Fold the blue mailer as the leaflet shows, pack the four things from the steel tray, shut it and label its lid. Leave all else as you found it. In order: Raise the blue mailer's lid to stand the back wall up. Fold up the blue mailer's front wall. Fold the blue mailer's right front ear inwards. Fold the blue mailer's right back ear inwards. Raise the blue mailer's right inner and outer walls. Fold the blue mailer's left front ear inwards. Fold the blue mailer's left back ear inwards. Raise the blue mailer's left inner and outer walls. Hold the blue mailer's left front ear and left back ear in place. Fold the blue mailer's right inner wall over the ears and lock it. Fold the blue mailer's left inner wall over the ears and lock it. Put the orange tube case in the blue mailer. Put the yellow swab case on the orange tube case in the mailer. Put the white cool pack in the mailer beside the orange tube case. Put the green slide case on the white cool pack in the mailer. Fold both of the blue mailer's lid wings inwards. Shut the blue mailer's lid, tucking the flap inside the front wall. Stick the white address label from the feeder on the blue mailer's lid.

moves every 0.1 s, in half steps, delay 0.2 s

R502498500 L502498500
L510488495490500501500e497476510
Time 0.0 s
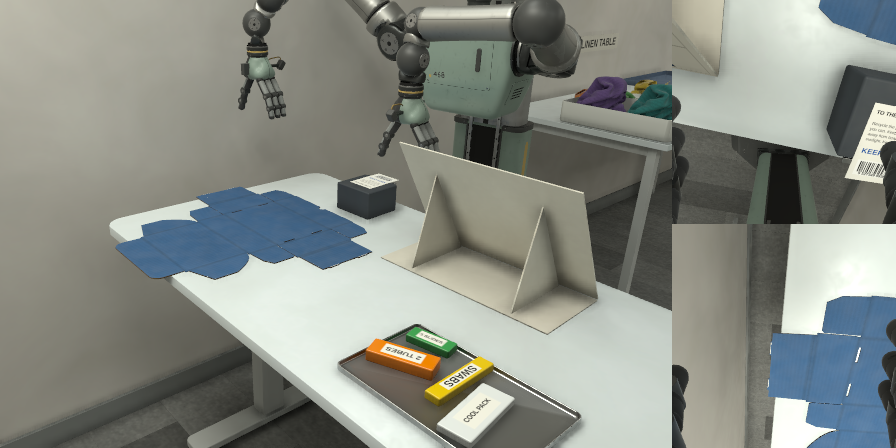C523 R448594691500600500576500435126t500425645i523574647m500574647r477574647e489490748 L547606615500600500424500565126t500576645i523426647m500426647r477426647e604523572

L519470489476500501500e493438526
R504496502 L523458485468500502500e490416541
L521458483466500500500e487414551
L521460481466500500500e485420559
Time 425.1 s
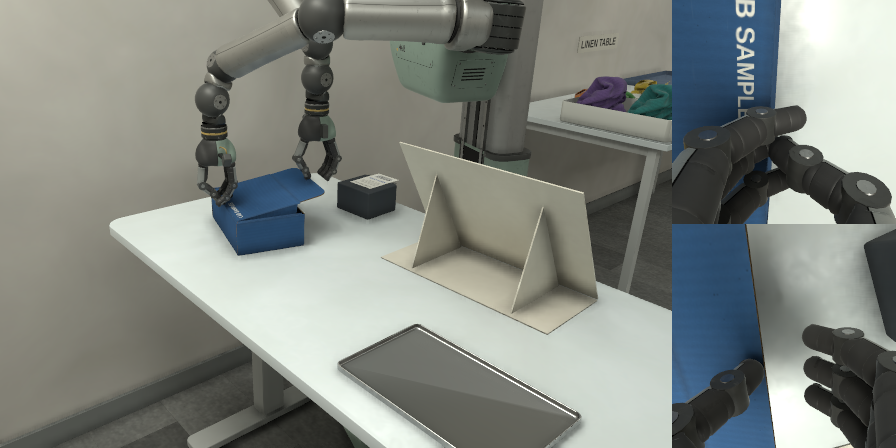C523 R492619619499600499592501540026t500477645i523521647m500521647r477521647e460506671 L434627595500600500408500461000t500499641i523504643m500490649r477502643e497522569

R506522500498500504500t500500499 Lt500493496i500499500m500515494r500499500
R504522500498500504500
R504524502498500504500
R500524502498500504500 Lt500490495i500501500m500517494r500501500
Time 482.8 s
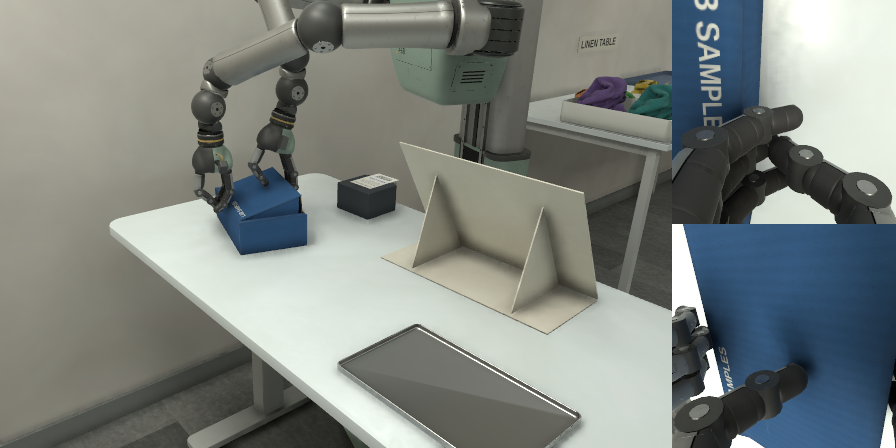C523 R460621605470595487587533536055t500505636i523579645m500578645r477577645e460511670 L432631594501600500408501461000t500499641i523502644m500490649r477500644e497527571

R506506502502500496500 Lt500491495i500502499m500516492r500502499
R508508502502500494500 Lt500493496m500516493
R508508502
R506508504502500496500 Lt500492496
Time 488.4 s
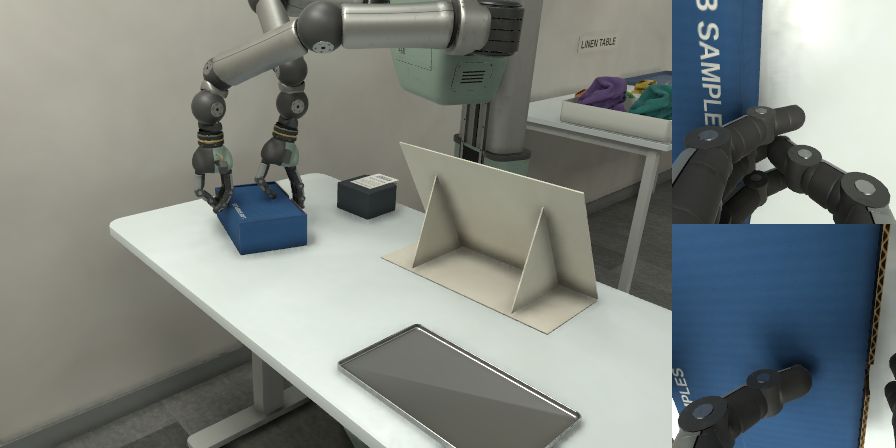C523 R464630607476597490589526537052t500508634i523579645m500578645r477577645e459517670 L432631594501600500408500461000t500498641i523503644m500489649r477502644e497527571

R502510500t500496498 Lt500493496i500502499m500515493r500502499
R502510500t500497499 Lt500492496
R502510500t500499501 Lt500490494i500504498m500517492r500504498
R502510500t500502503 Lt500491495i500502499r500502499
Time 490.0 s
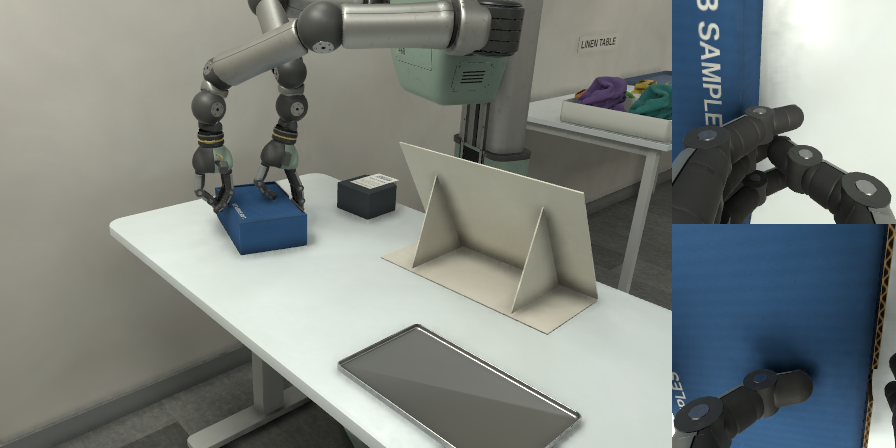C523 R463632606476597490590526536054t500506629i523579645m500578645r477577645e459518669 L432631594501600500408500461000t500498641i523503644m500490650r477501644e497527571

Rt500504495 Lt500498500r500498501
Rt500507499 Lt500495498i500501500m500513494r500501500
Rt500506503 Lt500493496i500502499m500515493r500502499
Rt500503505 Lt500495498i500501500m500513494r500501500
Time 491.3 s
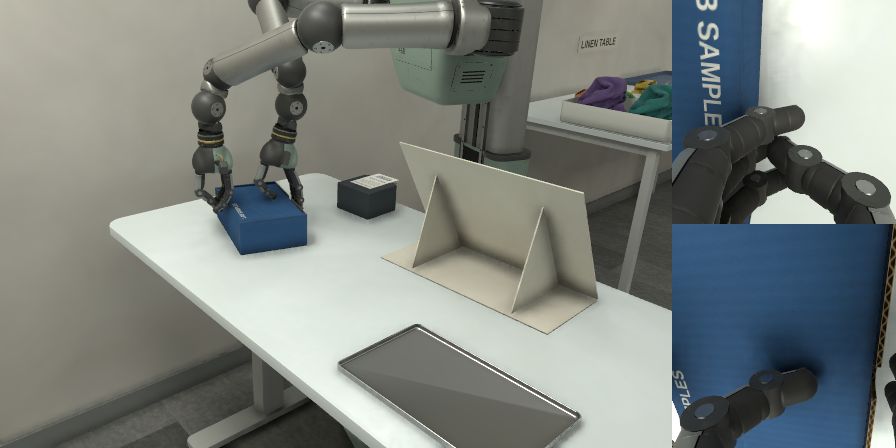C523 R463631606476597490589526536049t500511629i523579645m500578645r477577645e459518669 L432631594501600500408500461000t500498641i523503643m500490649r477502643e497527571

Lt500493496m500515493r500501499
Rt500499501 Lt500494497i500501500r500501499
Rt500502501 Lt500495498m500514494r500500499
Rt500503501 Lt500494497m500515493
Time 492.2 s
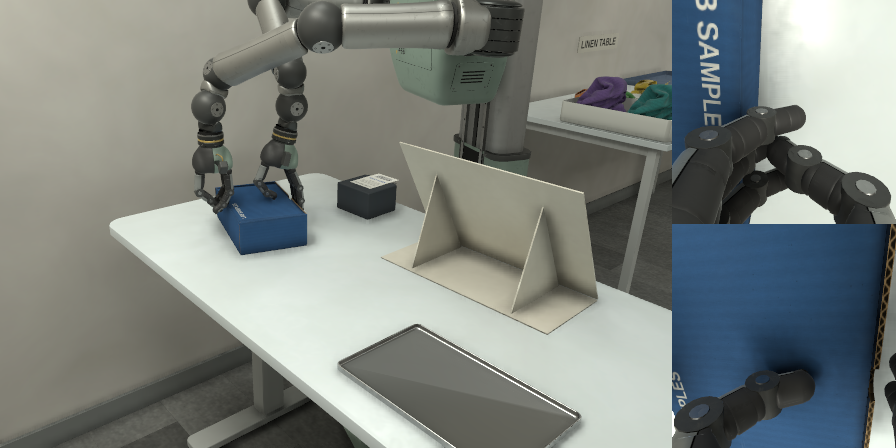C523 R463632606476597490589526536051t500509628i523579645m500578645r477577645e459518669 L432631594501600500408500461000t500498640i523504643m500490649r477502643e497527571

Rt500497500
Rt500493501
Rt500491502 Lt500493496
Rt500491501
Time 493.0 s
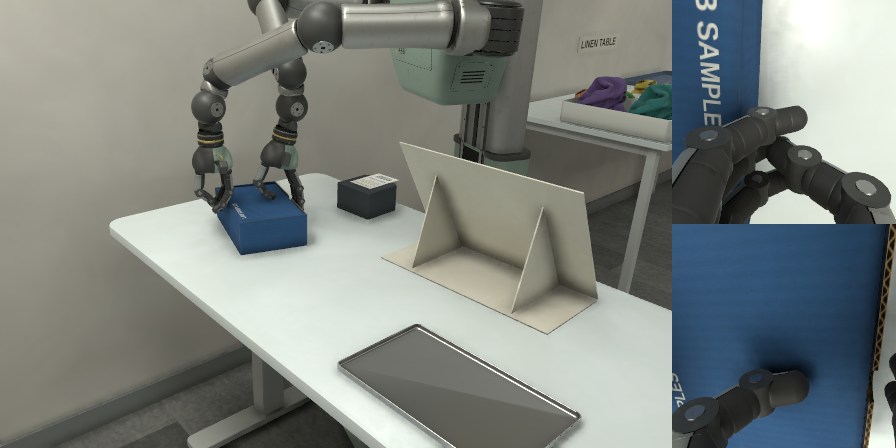C523 R463632606476597490589526536056t500504628i523579645m500578645r477577645e459519669 L432631594501600500408500461000t500497640i523505643m500490649r477503643e497527571

Rt500505502 Lt500493497
Rt500506503 Lt500494497i500499500m500515493
Rt500507504 Lt500495498i500499501r500499501
Rt500507503 Li500498501m500514494
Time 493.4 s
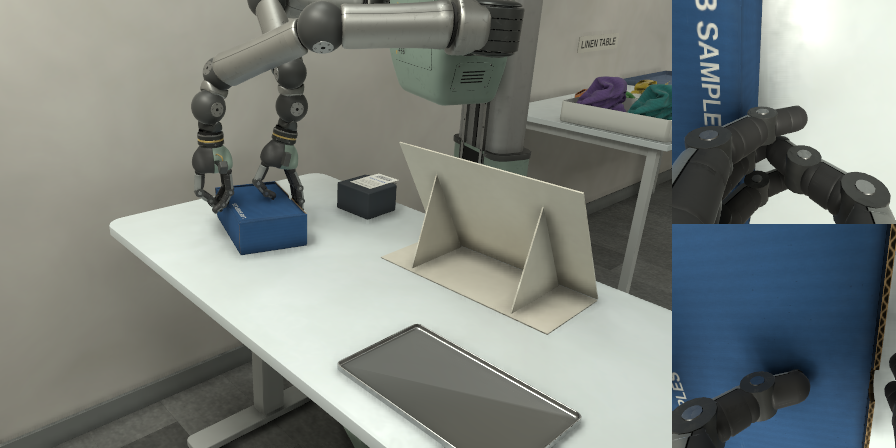C523 R463632606476597490589526536054t500507629i523579645m500578645r477577645e459518669 L432631594501600500408500461000t500497640i523505643m500489649r477503643e497527571

Rt500506502 Li500499501
Rt500503501 Lt500497499i500498501m500513494r500498500
Rt500499499 Lt500498499r500498500
Rt500490502
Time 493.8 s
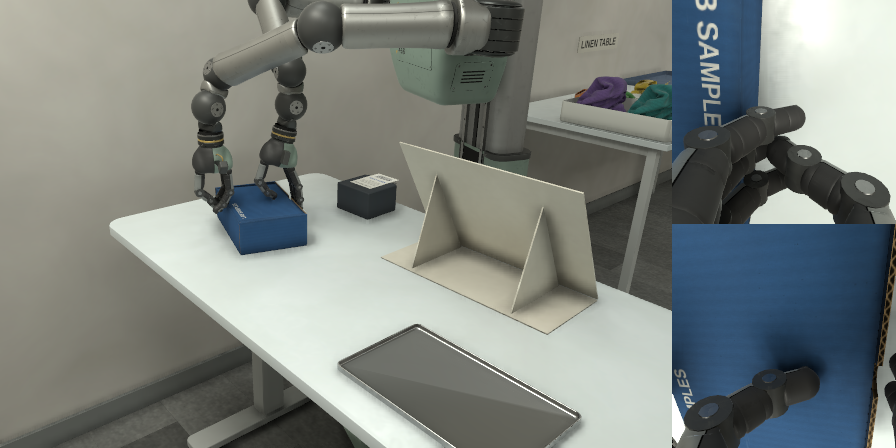C523 R463631606476597489589526536047t500513631i523579645m500578645r477577645e459518669 L432631594500600500408500461000t500498641i523503643m500489649r477502644e497527571

Lt500495498i500501500m500514494r500501500
Rt500491502 Lt500492496i500502499m500516493r500503499
Rt500491501
Rt500491501 Lt500496498i500499500m500514494r500499500
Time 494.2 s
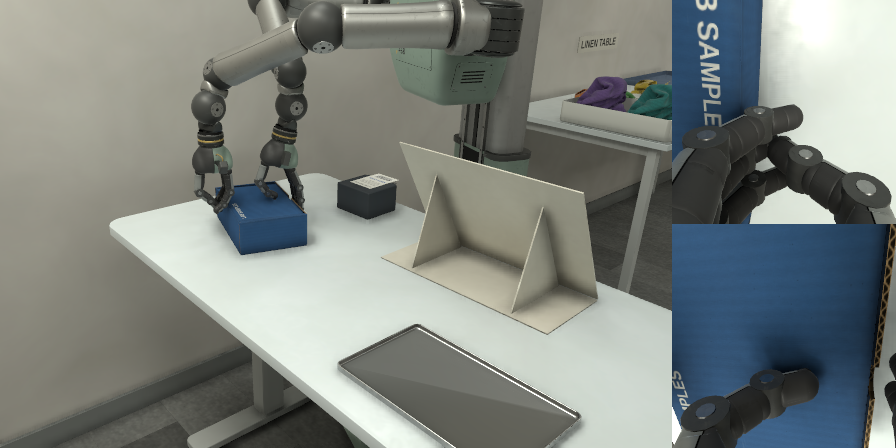C523 R463631606477597490590526537049t500511629i523579645m500578645r477577645e459518669 L432631594501600500408500461000t500498641i523502644m500490649r477500644e497527571

Rt500495499 Lt500497499m500513494r500498501
Rt500501497
Rt500508495 Lt500495498i500501500m500514494r500501500
Rt500508499 Li500501500r500501500
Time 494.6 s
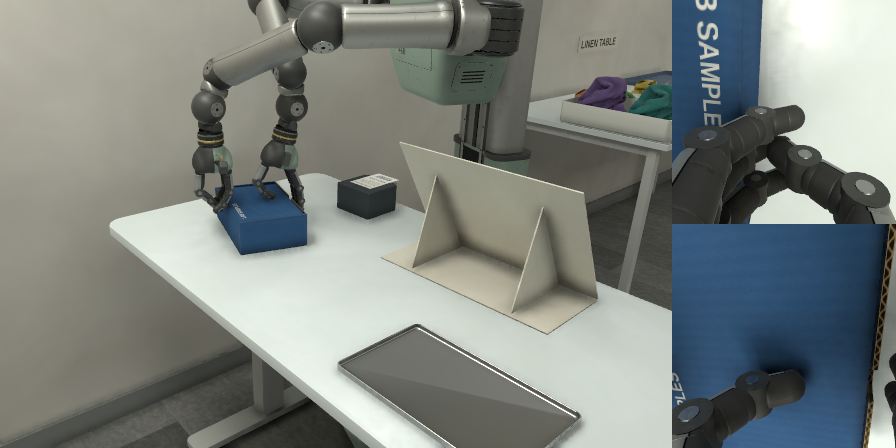C523 R463632606476597490589526536058t500502629i523579645m500578645r477577645e459519669 L432631594501600500408500461000t500498641i523503644m500489649r477501643e497527571

Rt500504503 Lt500496498r500501500
Rt500501506 Lt500498499i500499500m500512494r500498500
Rt500499506 Lt500499500i500498501m500512495r500498501
Lt500497499m500513494
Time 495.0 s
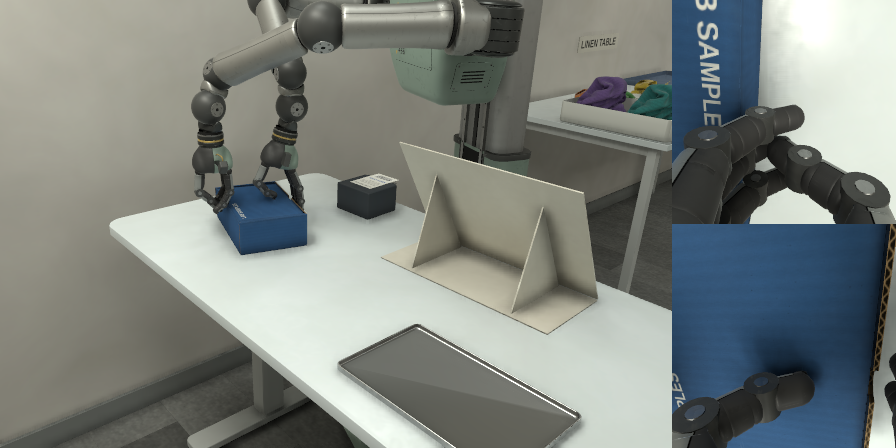C523 R463632606476597490589526536051t500509627i523579645m500578645r477577645e459519669 L432631594501600500408500461000t500498641i523503644m500489649r477502644e497527571

Rt500499503 Lt500493496i500501499m500515493r500502499
Rt500499500 Lt500495497i500501499m500514494r500501499
Rt500498498
Rt500496499 Lt500492496i500502499m500516493r500502499
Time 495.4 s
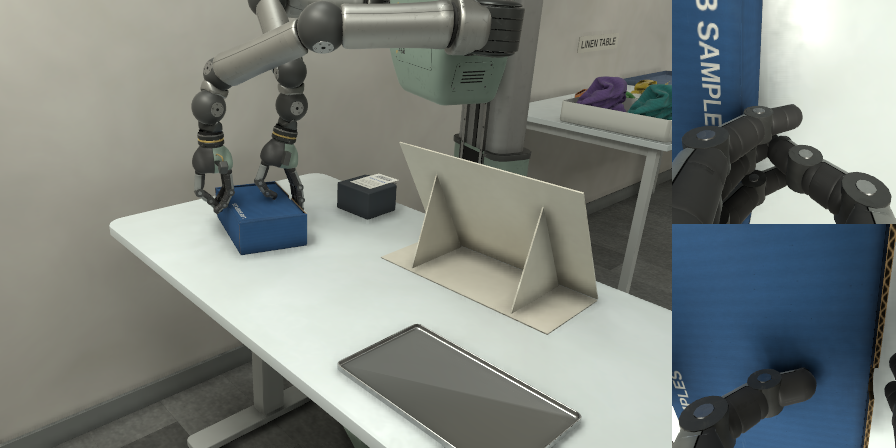C523 R463631606476597490589526537050t500510630i523579645m500578645r477577645e459518669 L432631594500600500408500461000t500498641i523502644m500490649r477501644e497527571

Rt500495499 Lt500490495i500503499m500517492r500503499
Rt500496499
Rt500499498 Lt500493497i500501500m500516493r500501500
Rt500502501 Lt500497499i500498501m500514494r500497501
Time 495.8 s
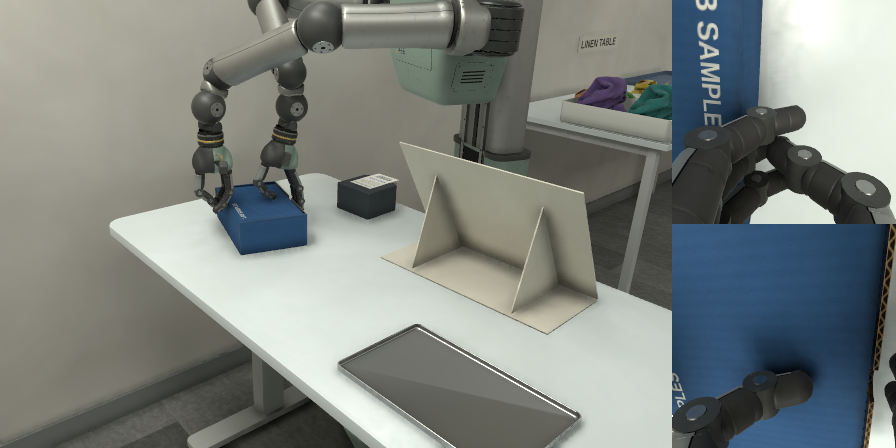C523 R463632606476597490589526537053t500507628i523579645m500578645r477577645e459519669 L432631594501600500408500461000t500497640i523504643m500490649r477503643e497527571

Rt500503502 Lt500499500i500496502m500513495r500496502
Rt500502503 Lt500499500i500496502m500512495r500496502
Rt500502503 Lt500497499i500498501m500513494r500498501
Rt500503502 Lt500497499
Rt500504500
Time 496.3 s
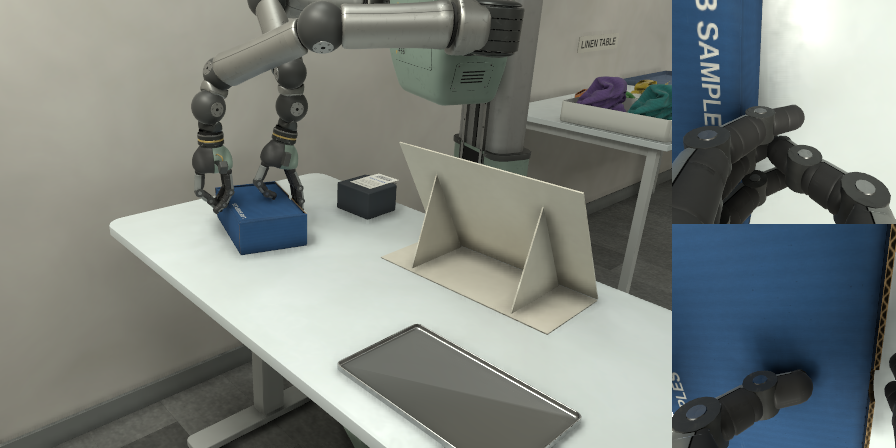C523 R463632606476597490589526536052t500508629i523579645m500578645r477577645e459518669 L432631594501600500408500461000t500498641i523502644m500490650r477500644e497527571

Rt500504499
R506498502t500503497 L504502500
R508478502t500501497 L504488500t500504501i500494501m500506496r500495501
R508456502t500498499 L502472502t500516503i500485502m500495498r500486502e500496496
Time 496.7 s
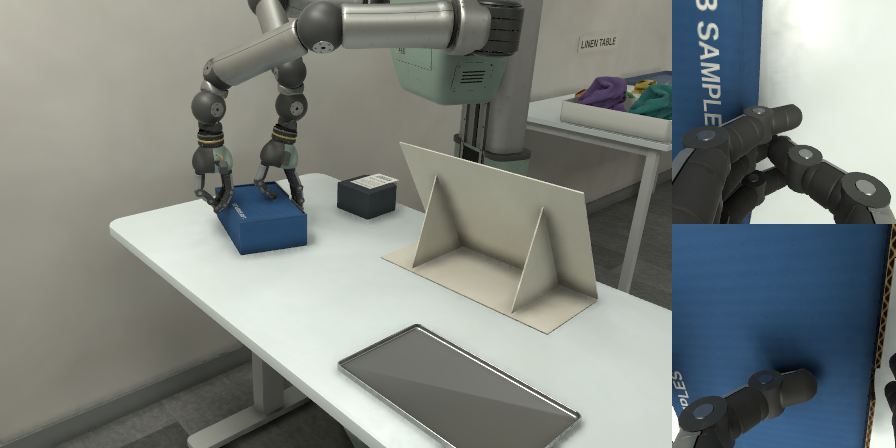C523 R463631606476597490589526536049t500511629i523579645m500578645r477577645e459518669 L432631594501600500408500461000t500498641i523502644m500490649r477500644e497527571

R510446503t500497502 L504460500t500518503i500481502m500491499r500484502
R514450507t500497503 L508460500t500519504i500484502m500491499r500484502
R516452507e502464508 L506458498t500514502i500489501m500494499r500490501
R518454507t500499501 L506460500r500495500
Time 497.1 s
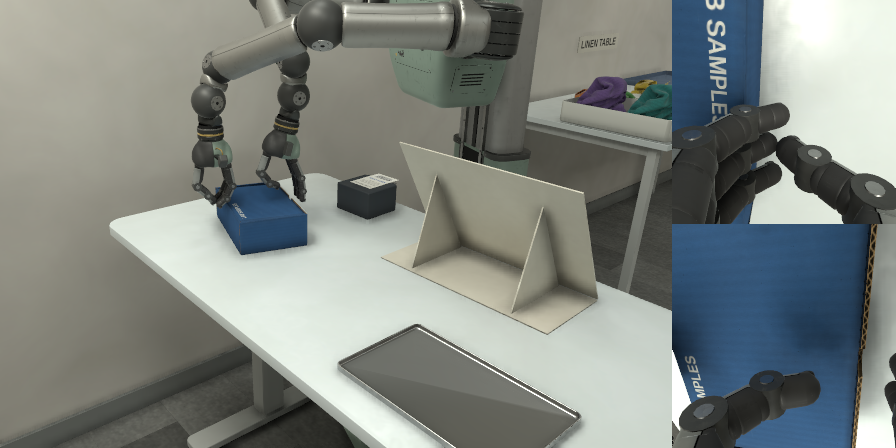C523 R464626607476597490589526537049t500511626i523579645m500578645r477577645e459514671 L432628594500600500408500461000t500504642i523494645m500488648r477493646e497525569

R518454505 L508458502m500499499
R518456507 L514462503
R518456507t500499501 L514462503
R521456511 L512464505
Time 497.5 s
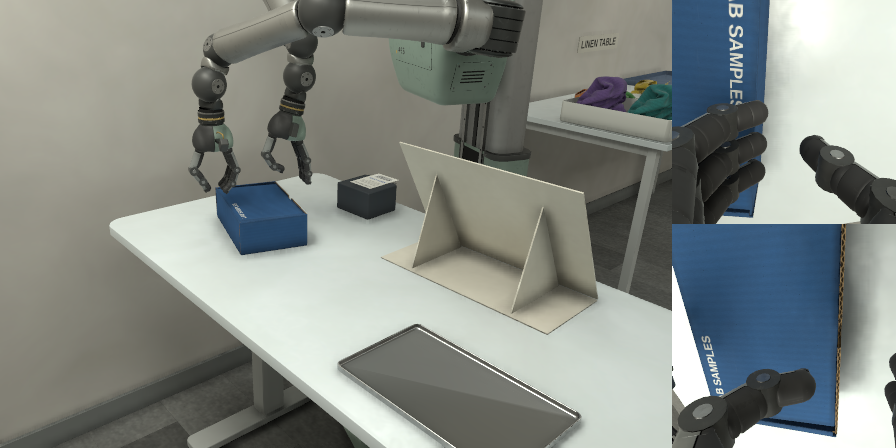C523 R468614609476597489589526536051t500509629i523579645m500578645r477577645e460506673 L433618595500600500408500461022t500520645i523480647m500481647r477481647e498518567

R521454511 L510464505
R521456509t500499501 L512468503
R514474503 L508480502
Rt500500501
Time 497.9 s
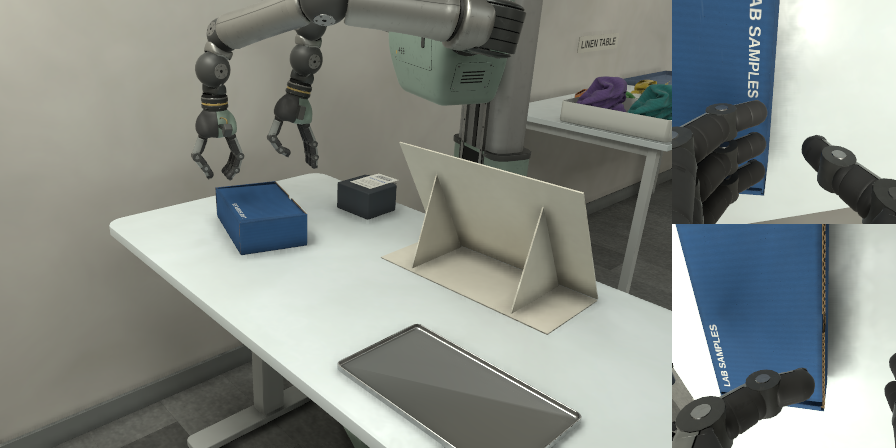C523 R472604611476597489589526536051t500509630i523579645m500578645r477577645e462499676 L435610595500600500408500461023t500521645i523480647m500480647r477480647e499512564

Rt500500501
Rt500500501
B499500500
Rt500499501 B493498499
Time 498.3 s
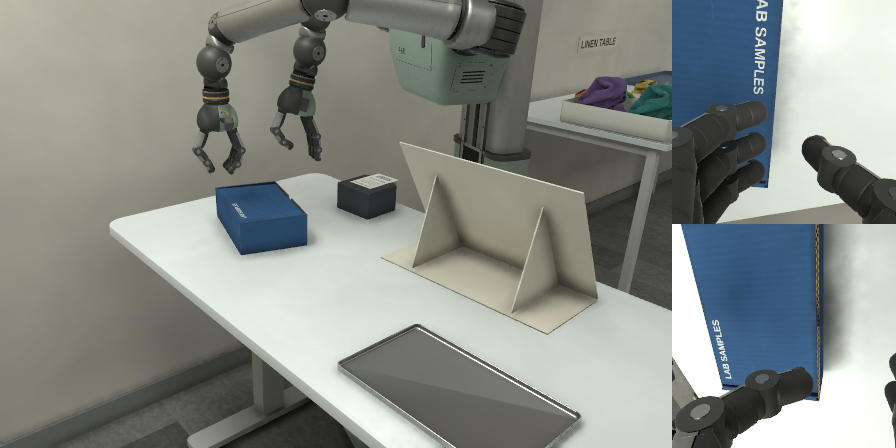C523 R473600611476597490589526536052t500508631i523579645m500578645r477577645e462497676 L436607596500600500408500461023t500521645i523480647m500480647r477480647e499511564

B483495499
R506496504t500499501 B472492498
L510494505 B462489497
Rt500500501 B453486497
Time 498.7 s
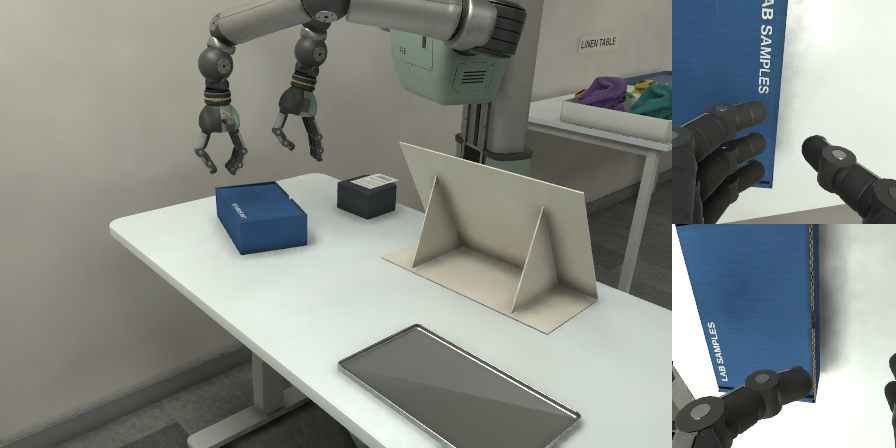C523 R475601613477597490590525536053t500507632i523579645m500578645r477577645e465497679 L438608597501600500408501461024t500521645i523480647m500480647r477480647e502510566

Rt500500501 B446484497
B442483496
Rt500499501 B439483495
Rt500499501 B437482495
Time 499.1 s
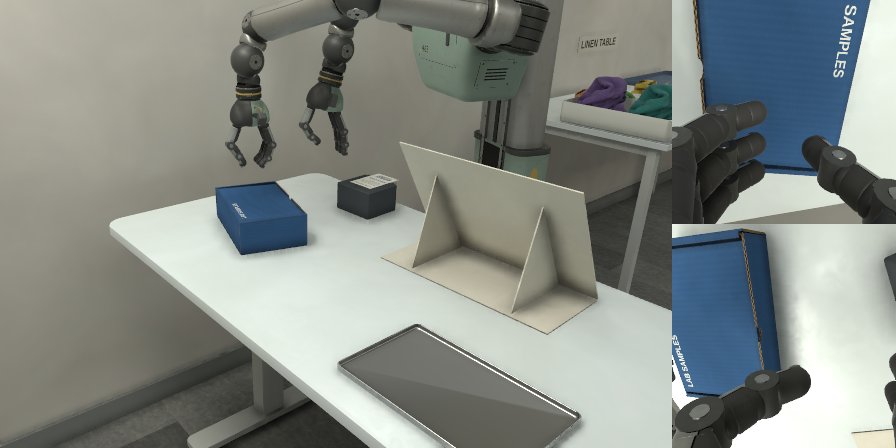C523 R493600627476597490590526536053t500507633i523579645m500578645r477577645e482497692 L455607611500600500408500462024t500521645i523480647m500480647r477480647e518510578

Rt500499501 B440483496
Rt500499501 B442483496
B447485496
Rt500499501 B455487496
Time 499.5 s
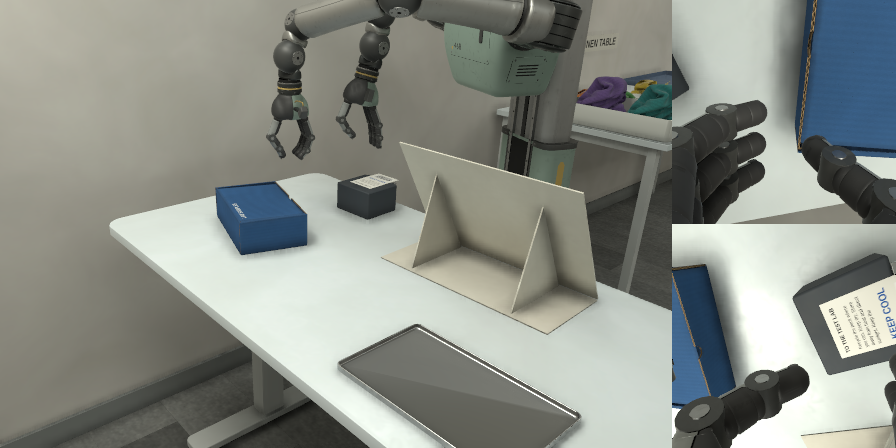C523 R513600642476597490590526534054t500506634i523579645m500578645r477577645e505497710 L475607628500600500407500463024t500521645i523480647m500480647r477480647e540511596

B462489497
B473492498
B483495499
hold
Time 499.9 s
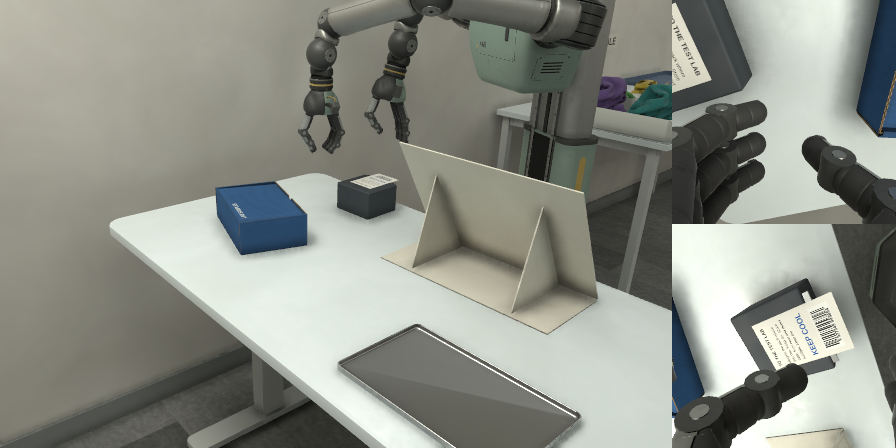C523 R533600658476597490591526533055t500505636i523579645m500578645r477577645e524497723 L495607644500600499407500464024t500521645i523480647m500480647r477480647e557511610

hold
hold
hold
hold
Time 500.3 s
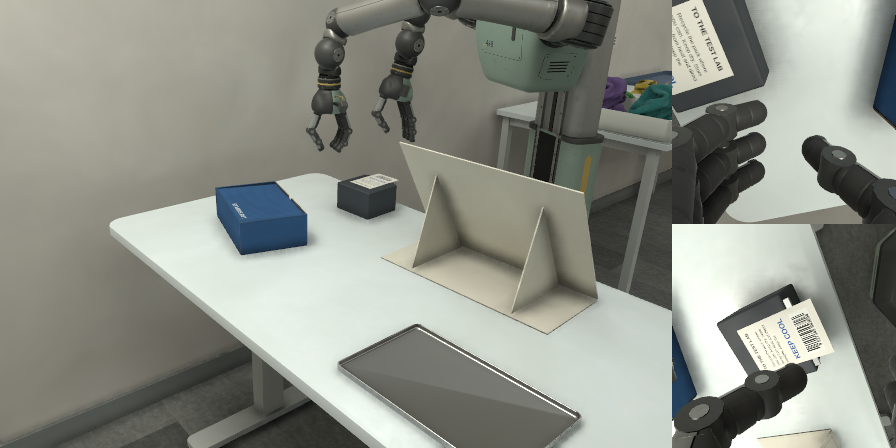C523 R536601660476597490591526533055t500505636i523579645m500578645r477577645e527498726 L498608646500600500407500464024t500521645i523480647m500480647r477480647e560511612

hold
hold
hold
R506500498500500498500t500497502i500497501m500496502r500496502
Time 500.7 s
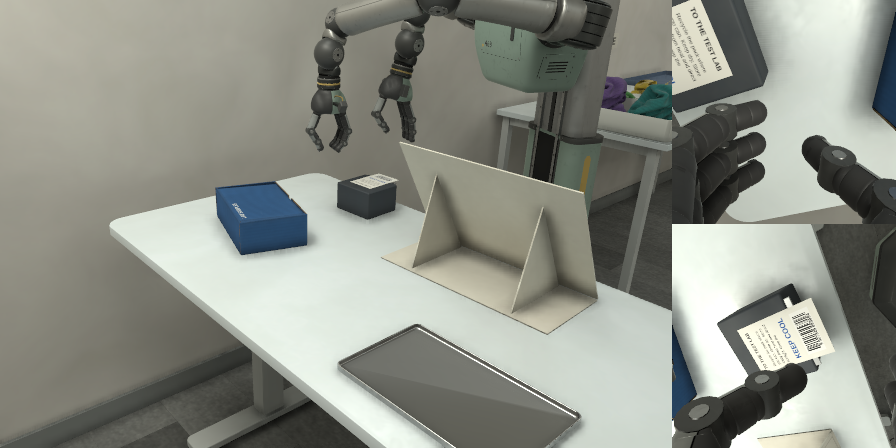C523 R536600661476597490591526533055t500505636i523579645m500578645r477577645e527497726 L499607646500600500407500464024t500521645i523480647m500480647r477480647e560511612

R527506488493502486500t500469509i500491502m500492502r500492502e489512513 L502498500
R551512477485502475500i500488501m500489501r500489501
R557516473482502469500i500488500m500489500r500488500
R557516475482502467500i500489500m500489500r500489500
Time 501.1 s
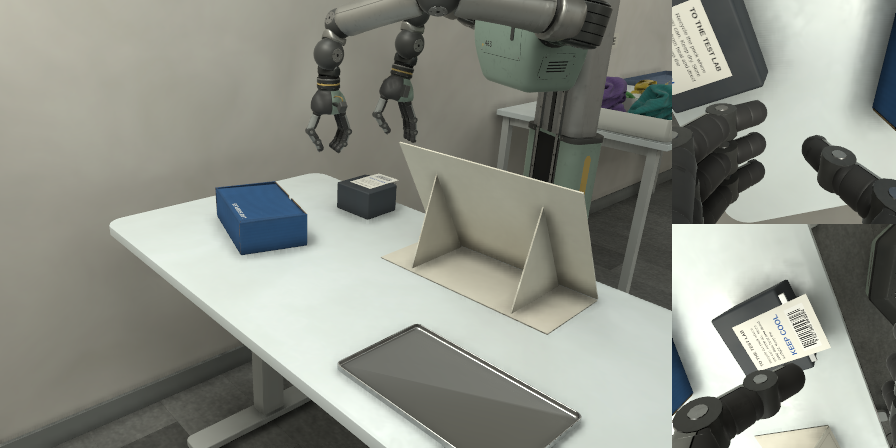C523 R539601659480597489592522532057t500500638i523575646m500575646r477574646e527498727 L498607646500600500407500464024t500521645i523480647m500480647r477480647e560510612

R557512473480504467500i500490500m500490500r500490500
R557512473480504467500i500489500m500489500r500490500
R551510475482504469500i500488500m500489500r500489500
R547508477482506469500i500489500m500489500r500488500
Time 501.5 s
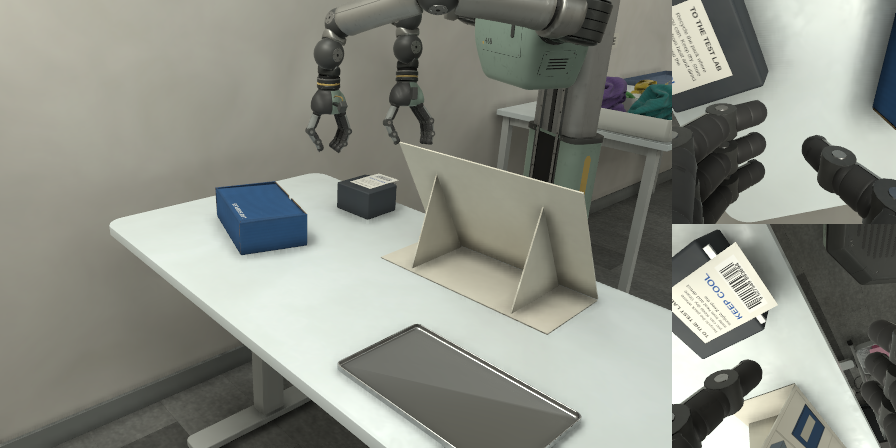C523 R552605653504597475596503528067t500475645i523561647m500560647r477560647e523508734 L498608646500600500407500464024t500521645i523480647m500480647r477480647e560510612

R545508479482508467500i500489500m500489500r500488500
R543508480480508467500i500489500m500488500r500488500e500554542
R541506478480508469500i500488500m500488500r500488500
R539506478482508469500i500488500m500488500r500488500
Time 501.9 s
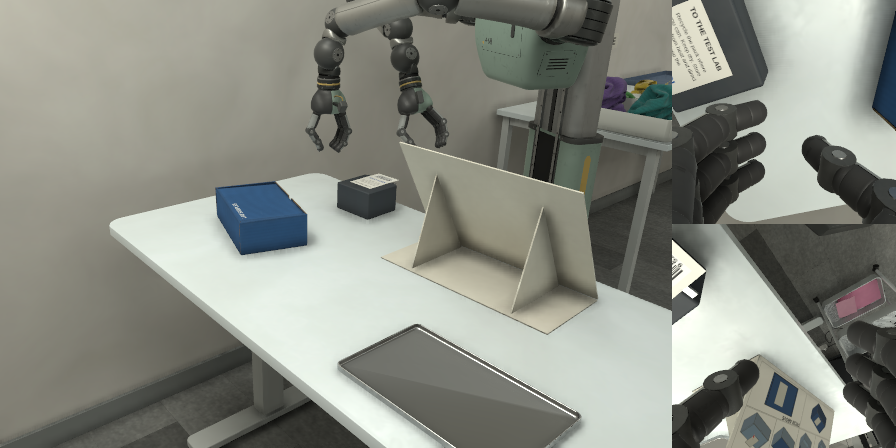C523 R562607648525589462596483524056t500474645i523547647m500548647r477547647e522520742 L498607646500600500407500464024t500521645i523480647m500480647r477480647e560510612

R537506478482510469500i500488500m500488500r500488500
R535506478480512469500i500488500m500488500r500488500
R535504480480512469500t500503500i500499500m500499500r500499500
R535504482482512469500t500510497i500497499m500497499r500497499
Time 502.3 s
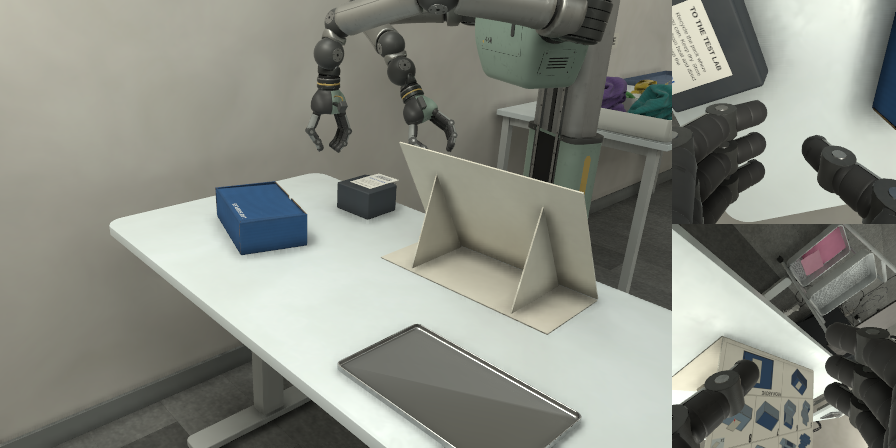C523 R571608643542575449591464521042t500474645i523534647m500534647r477533647e523532749 L498607646500600500407500464024t500521645i523480647m500480647r477480647e560510612

R529504484482512471500t500501500i500498500m500498500r500498500
R523504489482514471500t500498500i500495500m500495500r500495500
R520504491482516471500m500495500
R518504491482516471500i500497500
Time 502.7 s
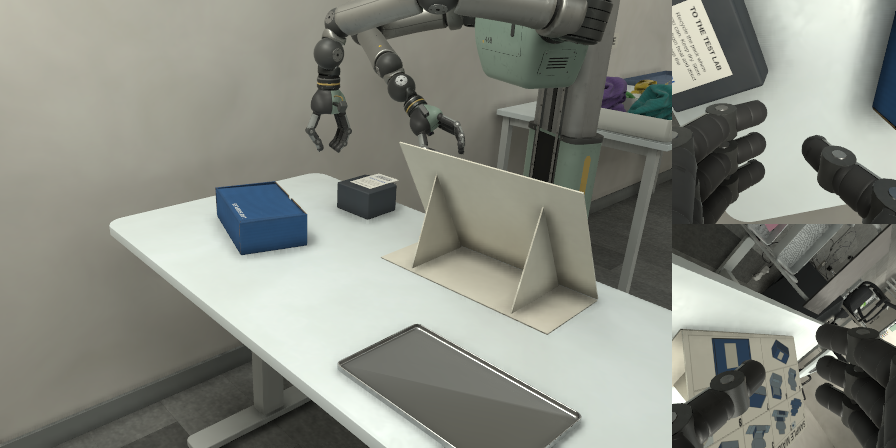C523 R578609639552556435582446520032t500479644i523529646m500529646r477528646e527545756 L498607647500600500407500464024t500521645i523480647m500480647r477480647e560510612

R516504493482518471500i500498500
R510506493484520473500
R508508496484520473500e531546524
R506508498484520473500
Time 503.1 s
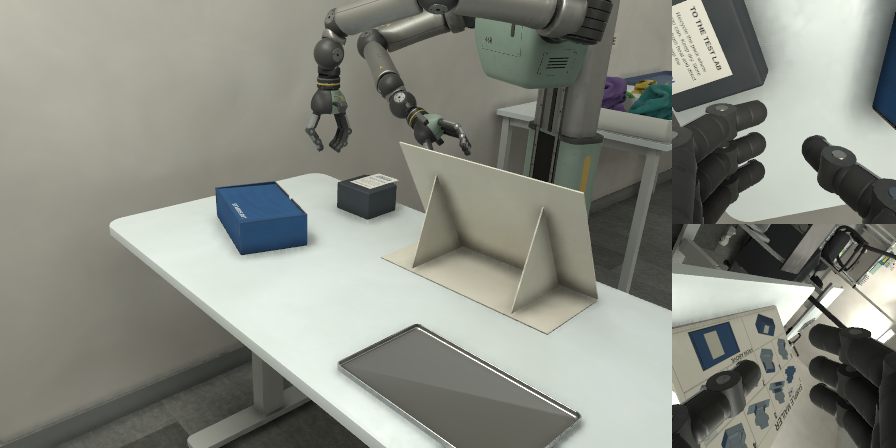C523 R581609637553535423571431518032t500475645i523525647m500524647r477524647e534557764 L498607647500600500407500464024t500521645i523480647m500480647r477480647e560510612

R502510500484522473500
R500510502485522475500
R498512506487522475500
R494516508487524475500 L504498498
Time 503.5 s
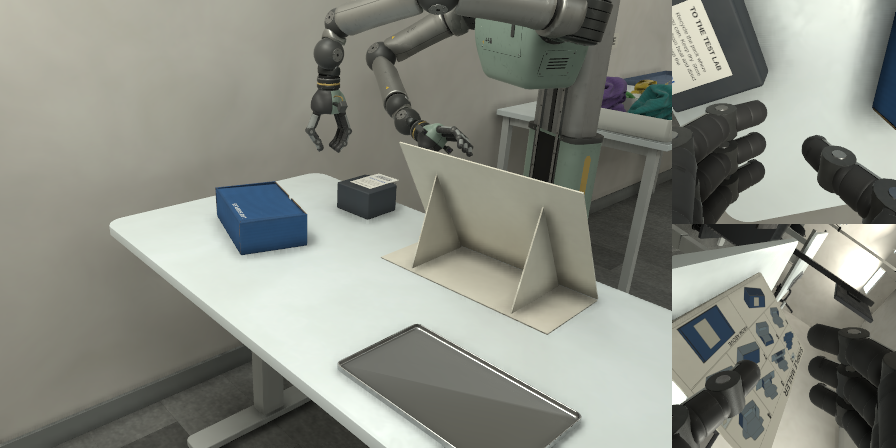C523 R582611636545515412557420516032t500475645i523524647m500524647r477524647e541568769 L498607646500600500407500464024t500521645i523480647m500480647r477480647e560510612

R491516511487526477500
R489518511489526477500
R485518515491528476500
R481518519491530476500
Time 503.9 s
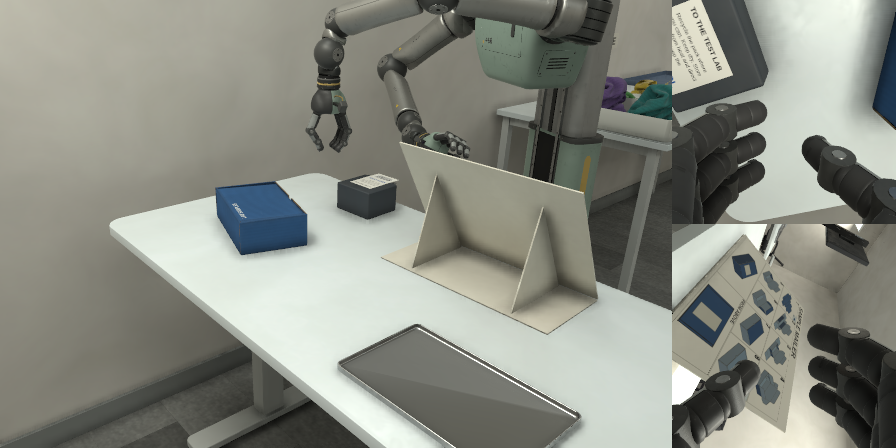C523 R580614638530498405544412516032t500475645i523524647m500524647r477524647e552577774 L498607646500600500407500464024t500521645i523480647m500480647r477480647e560510612

R479518523491530478500
R479522523491530480500
R475524525493530480500
R473524526495532480500e546526507
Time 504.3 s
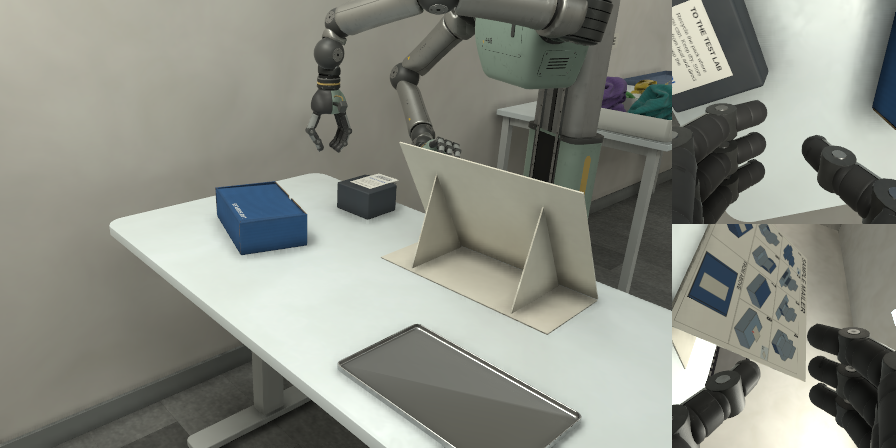C523 R575618642508488401531406514032t500475645i523524647m500524647r477524647e563584779 L498607646500600500407500464024t500521645i523480647m500480647r477480647e560510612

R474524528495534480500
R474524528495534482500
R474520530499532484500
R472520532501534484500
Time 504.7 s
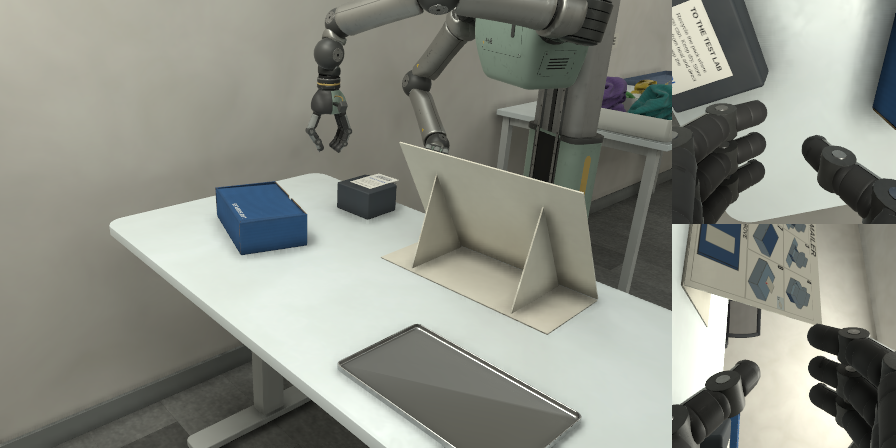C523 R568623648482484403519403512032t500475645i523524647m500524647r477524647e574590781 L498607646500600500407500464024t500521645i523480647m500480647r477480647e560510612

R466522532501536486500
R464522528501536486500
R464516528505536488500
R464512528507536490500
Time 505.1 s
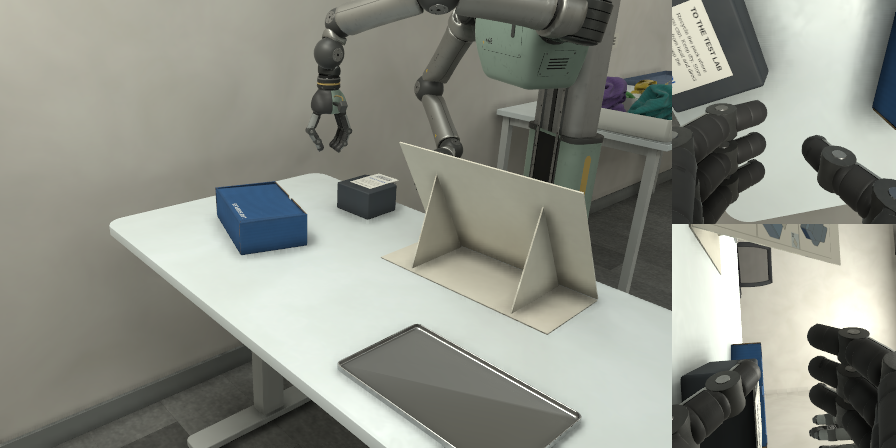C523 R560628656457488411510401509032t500475645i523524647m500524647r477524647e584594782 L498607646500600500407500464024t500521645i523480647m500480647r477480647e560510612

R463510526507536490500e525514487
R467508526507532490500
R483504515506520494500
R496500502
